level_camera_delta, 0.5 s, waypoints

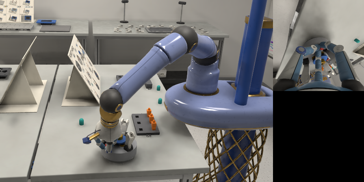R -79 642 987, -8 92 39, -20 -40 89, 4, tips 0 -3 144, 12 5 146, -12 6 146. Base. Camera 1526, 2 39 92, 100 -4 0

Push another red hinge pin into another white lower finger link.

R500500500500500500515t500488501i505504500m495503500 B500500500
